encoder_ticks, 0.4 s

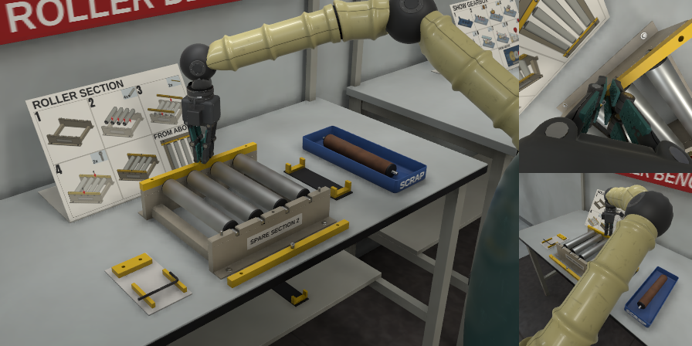R joints 122 11 48 69 -47 -74 110, 900 -17 115, 0 0 -100, -94 -34 0, 8. Torso joints 506. Camera -59 959 783, 55 -69 -47, -78 -62 -1
3433,2173,2597,2833,1511,1205,3298,8,506

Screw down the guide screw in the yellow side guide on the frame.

3485,2131,2497,2854,1619,1256,3830,0,506
